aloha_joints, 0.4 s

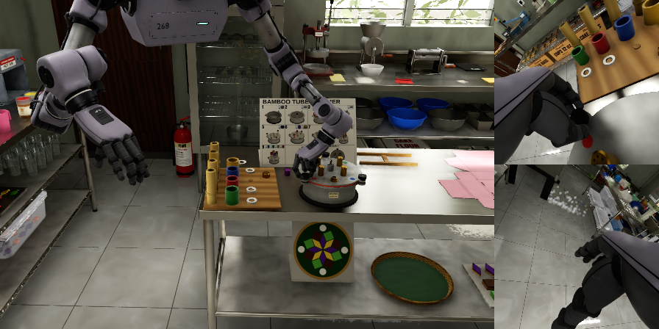R joints 11 30 122 48 -92 -12, 481 -310 413, 0 0 -100, 82 57 0, 96, tips 15 -12 123, 26 105 124, 5 106 125, -16 106 122, -40 102 103. L joints -22 37 97 72 -82 -108, 208 379 119, 1 1 -100, 24 97 1, 23, tips 15 -28 125, 22 -67 125, 5 -66 125, -12 -43 56, -28 -40 51. Torso joints 706. Base. Camera 1321 -464 806, -79 43 -43, 48 88 0
[-0.390, 0.644, 1.696, 1.255, -1.429, -1.882, 0.24, 0.015, -0.028, 0.125, 0.022, -0.067, 0.125, 0.005, -0.066, 0.125, -0.012, -0.043, 0.056, -0.028, -0.040, 0.051, 0.201, 0.527, 2.133, 0.834, -1.610, -0.203, 1.00, 0.015, -0.012, 0.123, 0.026, 0.105, 0.124, 0.005, 0.106, 0.125, -0.016, 0.106, 0.122, -0.040, 0.102, 0.103, 0.706, 0.000, 0.000, 0.000]

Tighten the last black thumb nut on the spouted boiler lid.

[-0.224, 0.447, 1.633, 0.876, -1.888, -2.381, 0.08, 0.014, -0.036, 0.123, 0.022, -0.064, 0.124, 0.005, -0.063, 0.124, -0.012, -0.042, 0.056, -0.028, -0.040, 0.052, 0.199, 0.528, 2.133, 0.837, -1.608, -0.202, 1.00, 0.015, -0.012, 0.123, 0.026, 0.105, 0.124, 0.005, 0.106, 0.125, -0.016, 0.106, 0.122, -0.040, 0.102, 0.103, 0.706, 0.000, 0.000, 0.000]
